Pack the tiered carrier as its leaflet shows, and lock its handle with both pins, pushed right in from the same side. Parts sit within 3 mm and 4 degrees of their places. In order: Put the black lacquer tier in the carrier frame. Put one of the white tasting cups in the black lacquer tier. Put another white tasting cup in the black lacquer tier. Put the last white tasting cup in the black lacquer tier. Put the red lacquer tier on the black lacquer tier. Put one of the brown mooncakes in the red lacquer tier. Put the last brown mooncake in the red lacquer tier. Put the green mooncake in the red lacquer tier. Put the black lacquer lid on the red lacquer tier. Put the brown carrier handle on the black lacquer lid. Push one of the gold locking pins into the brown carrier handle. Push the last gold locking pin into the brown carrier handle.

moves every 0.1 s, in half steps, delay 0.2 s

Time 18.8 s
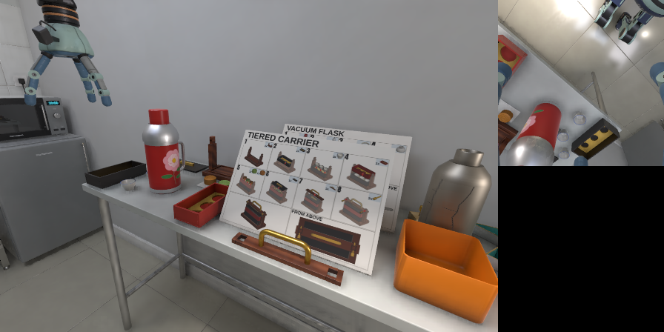C519 R405514390500600501404499526142t500418647i571541647m429541647e343472332

hold
Rt500498499i502501499m498501499
Rt500490495i509505495m491505495
Rt500481488i518510489m482510489
Rt500475482i521513484m478513484
Ri517510486m483510486
Rt500490491
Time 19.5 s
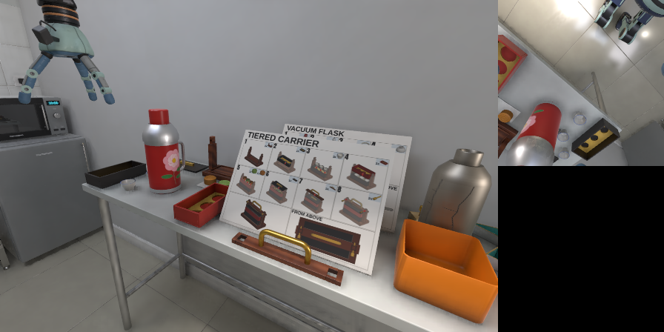C519 R405514390500600501404499526142t500405639i582547641m418547641e343472332

hold
Ri502501498m498501498
Rt500501500i499500500m501500500
R487508506t500505504i496497503m504498503
R467522520500502500500i495497504
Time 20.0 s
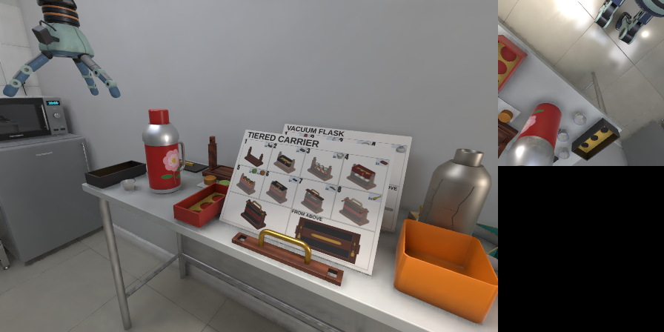C519 R405514390500600501404499526142t500391627i595555629m405555629e343472332

R443538534t500505503i495497503m505497503
R423552545501504503500t500506505i495497503m505497503
R412560553502506504500m504497503
R404566558502506504500t500506504i493496505m506496505
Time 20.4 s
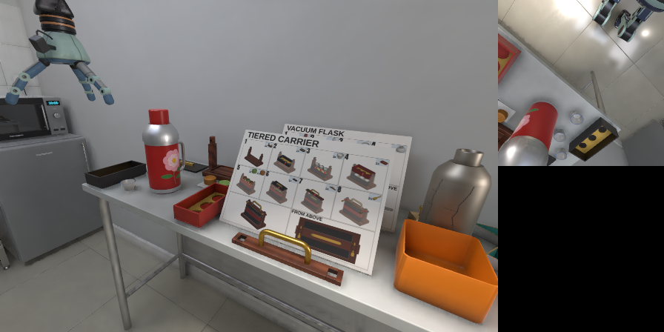C519 R398519394500600500404500527142t500396631i590552633m409553632e341472330

R400566560504506505500t500501500i498499501m502499501
R401566559504508505500i501500500
R401568559504510505500t500498499m499501498
R403566560503508506500t500499500
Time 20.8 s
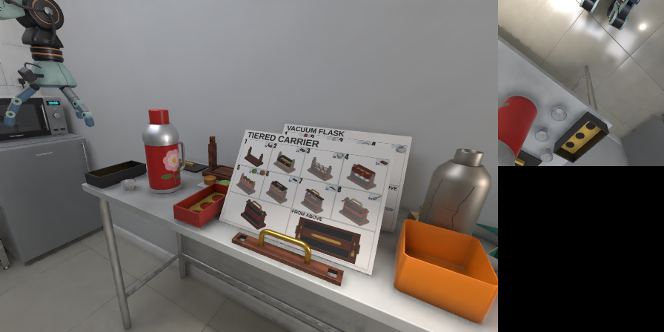C519 R378533406498600501405498532142t500402635i584548637m415549636e342472326

R400568560503508506500i500501499
R400568560503508506500
R400568560503508506500
R402566561503508506500
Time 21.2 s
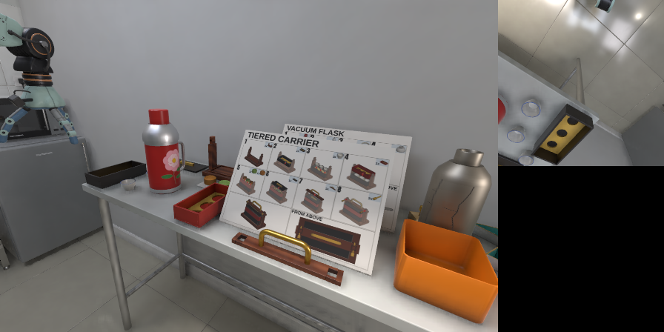C519 R356547419495600503408495538142t500400634i587550635m415549635e346472331

R400566560501508505500
R400566560501506505500
R412560553502506504500
R427550546502504504500
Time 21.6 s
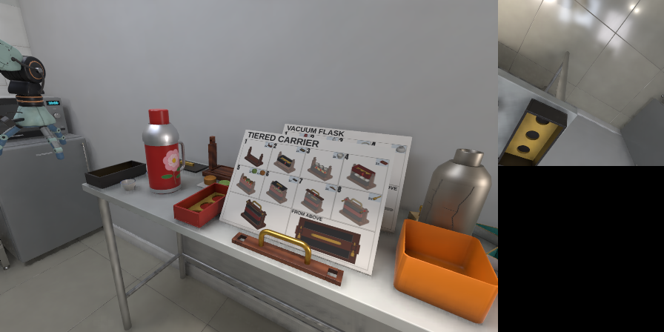C519 R335562431493600503410492543142t500400634i586550635m415549635e346475345

R451534529502502504500
R479516513
R496504502
hold
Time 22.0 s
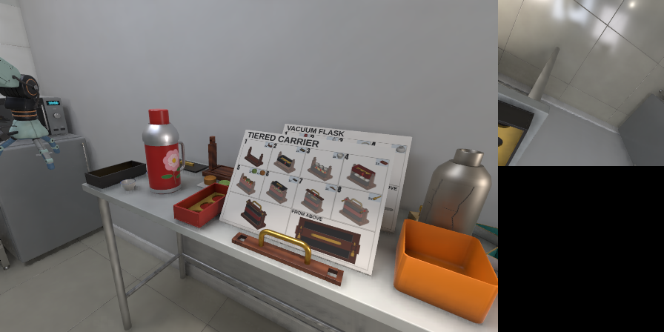C519 R318572441491600504412490546142t500400634i586550635m415549635e342480358

hold
hold
B501500500
B507497500
B517491500
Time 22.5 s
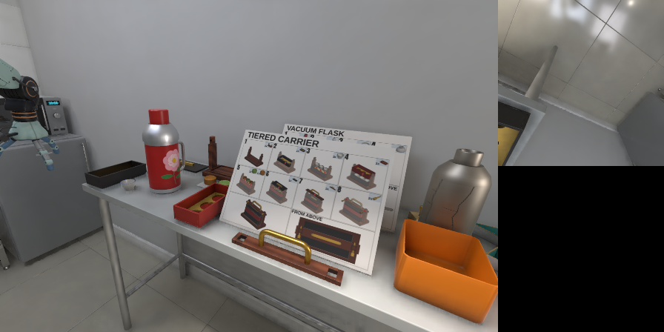C519 R318573441491599505412489546142t500400634i586550635m415549635e342480358

B529485500
B540479500
B548476500
B554473499
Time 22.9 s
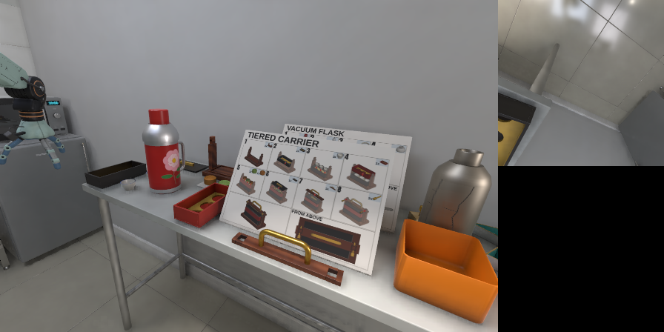C519 R323572446491599505412489546142t500400634i586550635m415549635e347480363

B556472499
B556471500
B553473500
B548475500
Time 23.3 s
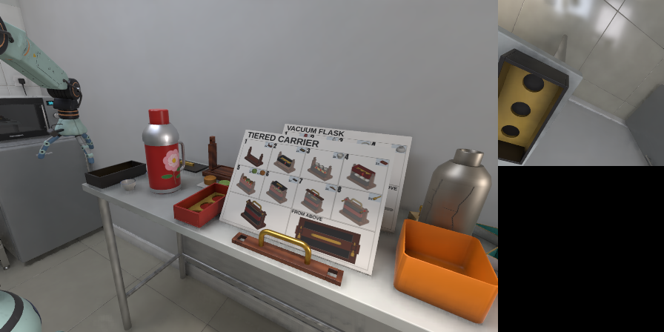C519 R340573465491599505412489546142t500400634i586550635m415549635e364480382

B542479500
B533484500
B521489500
B509495500
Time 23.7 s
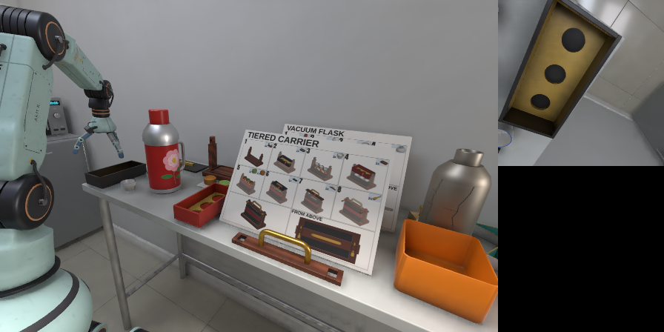C519 R357573483490599505412489546142t500400634i586550635m415549635e380480400

hold
hold
hold
hold
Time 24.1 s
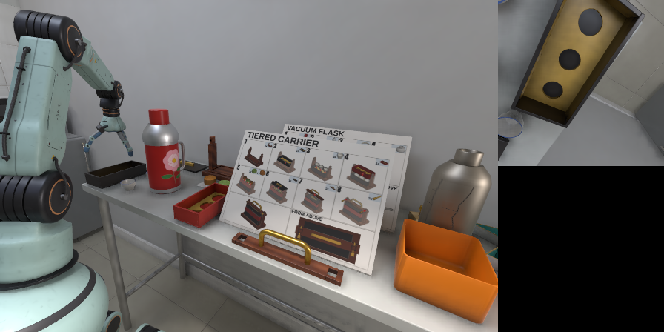C519 R361573487490599505412489546142t500400634i586550635m415549635e385480404

hold
hold
R498524499
R498550499t500505504i496497504m503498504
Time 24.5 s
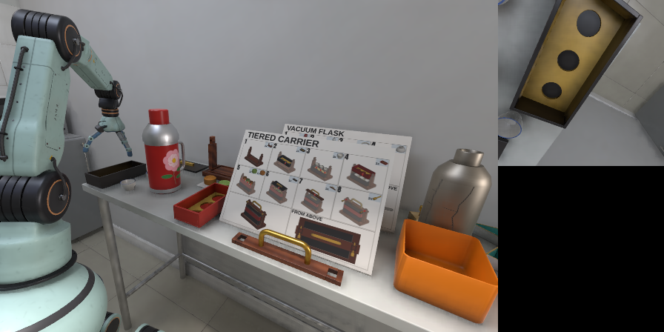C519 R361573487490599505412489546142t500400634i586550635m415549635e384480404

R498568499
R498572499t500501500i500499500m500500501
R500564500t500506503i492496505m508495505
R500548500t500504503i497498503m506497504
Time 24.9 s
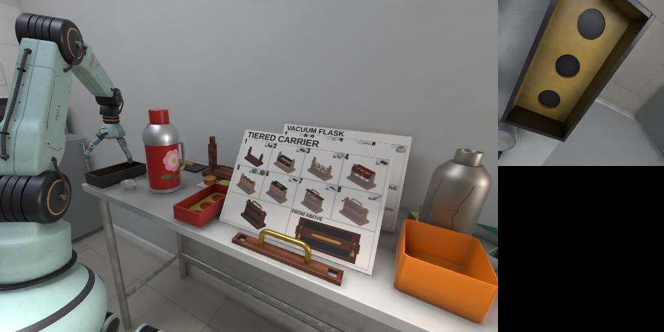C519 R360582487491599505412490546142t500403637i584548637m416549637e384482407

R501532498t500502503i498499503m505497504
R500516500t500501502i499499502
R500506500t500502501i497498502m502499502
Rt500511505i486492507m513492506
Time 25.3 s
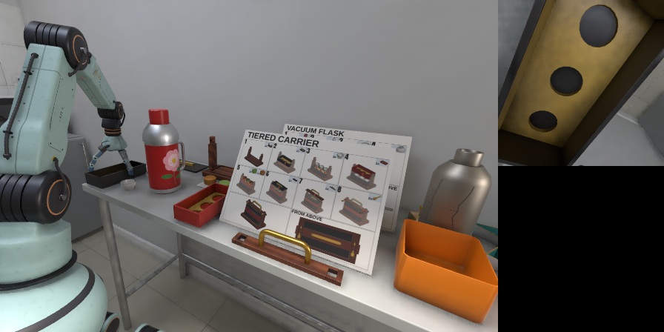C519 R360593487491599505412490546142t500407640i580546640m422545641e383484412

Rt500502501i498499501m501500500
Rt500504503i497498503m504498503
Rt500508503i490495502m510494501
Ri491495503m509494503
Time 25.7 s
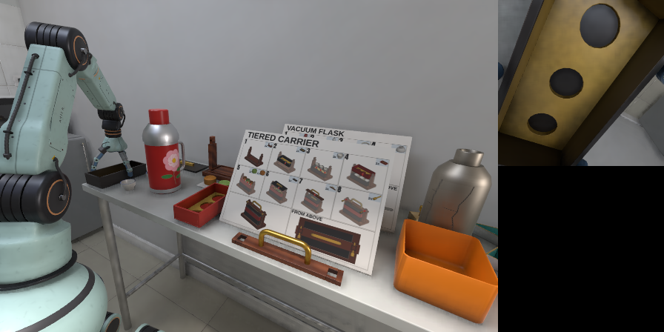C519 R360593487491599505412489546142t500414643i573542645m429541645e383484412

Rt500510502i491495501m509494501
Rt500504501i489494500m510494500
Rt500494499i490494500m510495500
Ri496497500m498501500
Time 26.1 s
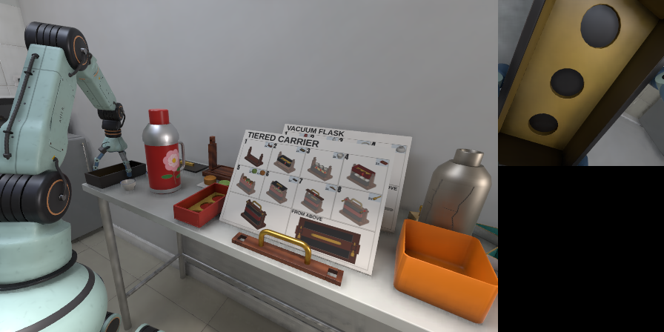C519 R360593487491599505412489546136t500421646i565538647m436537647e383484412

Ri496496500
Ri495496500
hold
Ri495496500
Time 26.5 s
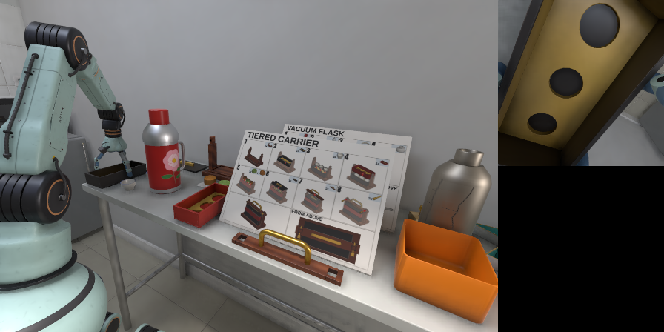C519 R360593487491599505412489546134t500414645i557534646m437536647e383484412

Ri495496501
Ri499498501
Rt500515504i489492501m511493502
Rt500525506i478485499m524486503
Rt500531506i468479496m533481501
Ri473478495m526482500
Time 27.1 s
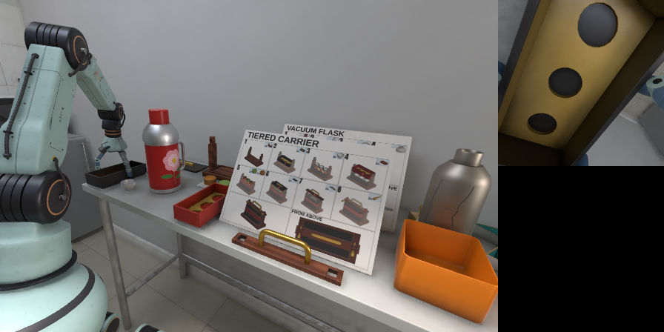C519 R360593487491599505412489546130t500416645i553532647m438536647e383484412

Ri481476496m515482500
Ri489474497m505481500
Ri490473497m504480500
Ri491472497m503480500
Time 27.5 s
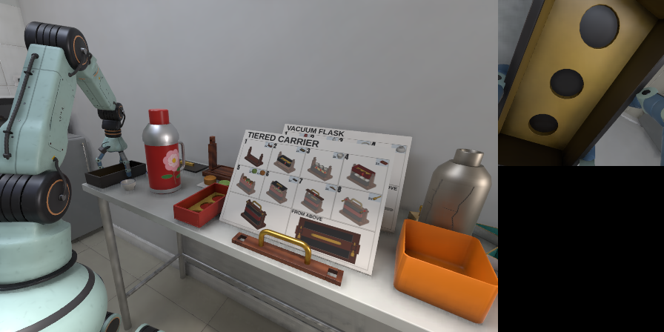C519 R360593487490599505412489546105t500421646i537533647m458534649e383484412

R500494500i484479496m513483499e500494500
R500482500e498482499
R500468500e498470499
R502458501e499462497
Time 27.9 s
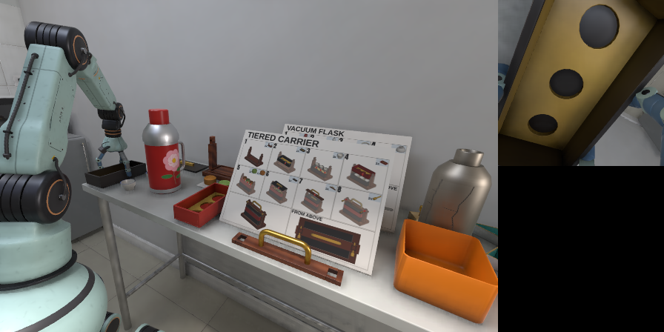C519 R360593487490599505412489546107t500420646i537533647m458534649e383484412

R502446501e499456495
R499448502e500456496
R499452502e499456497
R499454502e498458499
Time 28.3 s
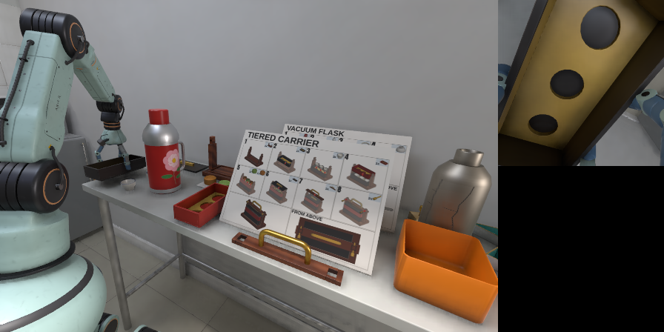C519 R361584487491599505412489546105t500421646i535534647m459534649e383476411

R502458501e500458500
R502456501e500456500
R500458500e500456500
R499456502e500454500
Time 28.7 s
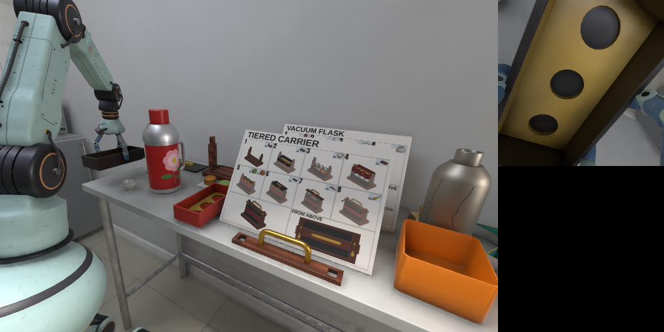C519 R360574487491599505412489546105t500421646i535535647m459534649e383467411

R499456502e499454502
R502456501e499452502
R502458501500500500500e499450502
R502458501e498450503
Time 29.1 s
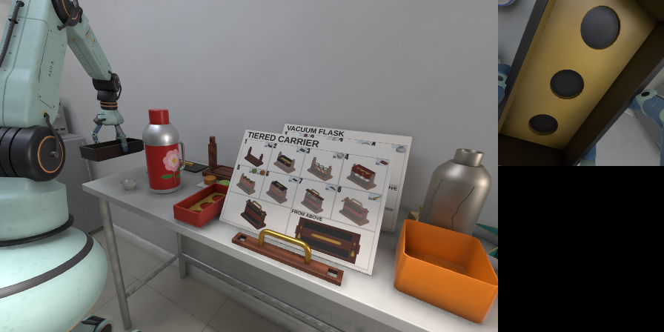C519 R360565487491599505412489546105t500421646i535535647m459534649e382457411

R500460500i486476496m511481499e497450505
R498468499e495452509
R499478497e495456513
R499492497e497476510
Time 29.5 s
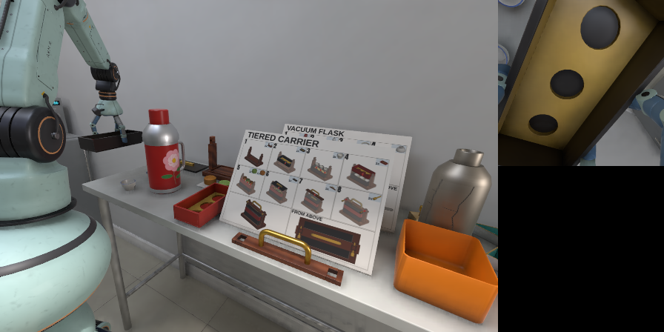C519 R361556488490599505412489546105t500421646i535534647m459534649e382447412

R499502495
R498502492
R499492495500500500500
hold
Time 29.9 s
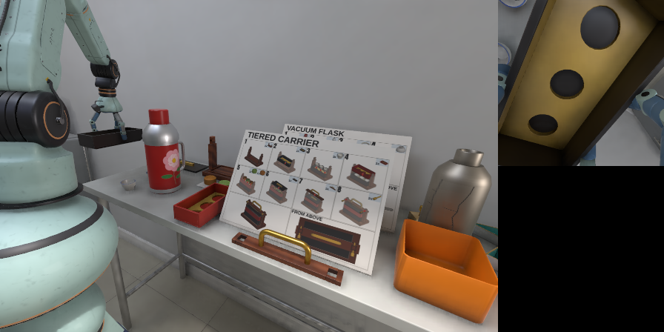C519 R361554488490599505412489546105t500420646i535534647m459534649e381441414

hold
R501480503
R500456500
R519434504500506500500
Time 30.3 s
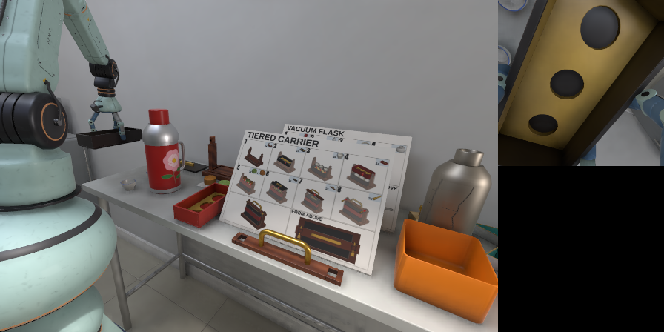C519 R360554487490599505412489546105t500420646i535534647m459534649e381441414

R544422512498514499500
R575430518498524499500i487476496m510481499
R600446523499530497500
R613458528499534497500
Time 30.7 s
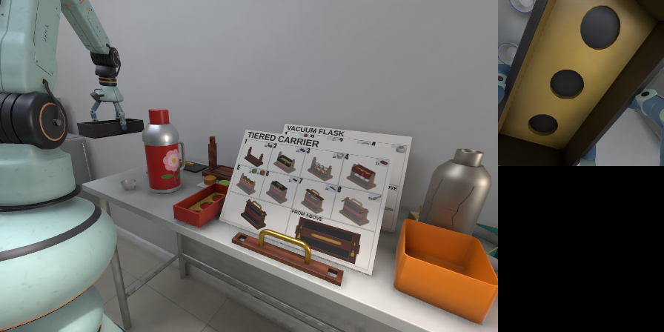C519 R365541488491599505414489551105t500420646i535534647m459534649e384439409

R615462529498536496500i486478496m512483499
R617462528498542496500
R616462527499544497500
R616464527499544497500
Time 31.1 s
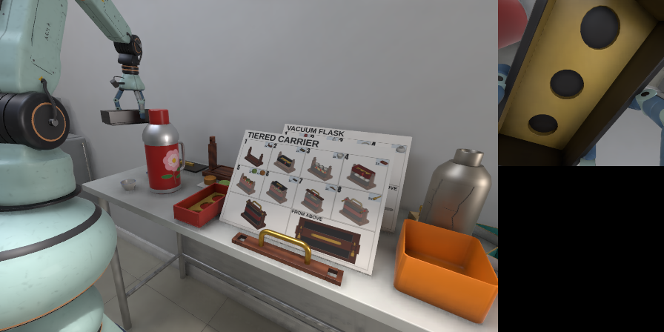C519 R388531494493600506429491570105t500420646i535534647m459534649e389438408

R618468524499546497500
R621476522502548497500
R622484517502550497500
R621494510502548497500
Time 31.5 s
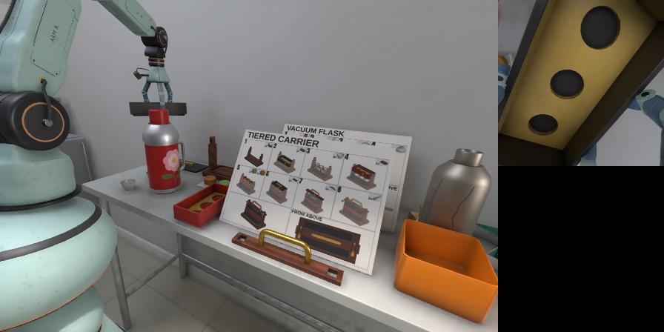C519 R413524499496600506456492590105t500421646i535535647m460534649e396441413

R624502505502548497500
R623510499501548498500
R624518497503546499500
R621526494504544498500
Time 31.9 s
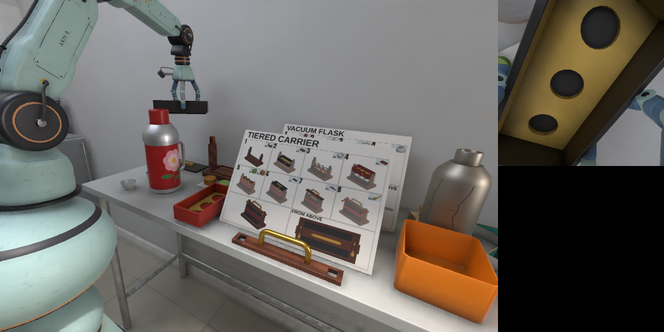C519 R440522502500600509491491599105t500421646i535535647m460534649e406445418

R619530490504542498500
R618532487504538498500
R616532486504534498500
R608544488503530499500
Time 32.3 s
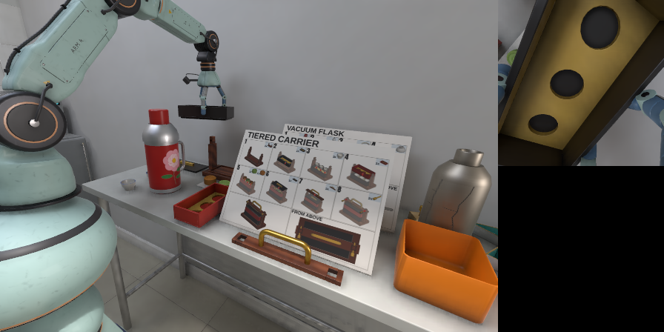C519 R467528501503599510525490596104t500421646i535535647m460534649e418453423

R590560492503526499500
R558566496501518498500
R524562498501508498500
R503540499
